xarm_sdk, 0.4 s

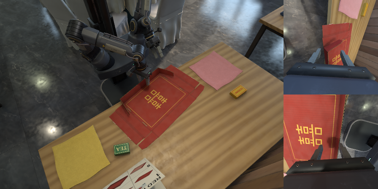R 462 -38 860, 8 2 -100, -94 -32 -8, 54. L 368 149 891, 67 1 -74, 74 1 67, 66. Base. Camera 1035 -358 1706, -49 25 -83, 56 83 -8
right.set_servo_cartesian([461.8, -37.5, 860.5, -175.3, -0.6, -71.3])
right.set_gripper_position(415)
left.set_servo_cartesian([367.8, 148.8, 890.9, 137.9, 0.0, 90.7])
left.set_gripper_position(507)
base.move(0.0, 0.0, 0.0)

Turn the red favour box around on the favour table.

right.set_servo_cartesian([439.2, -44.6, 857.3, -174.0, -0.2, -79.4])
right.set_gripper_position(323)
left.set_servo_cartesian([366.5, 164.1, 891.8, 137.9, -0.1, 90.7])
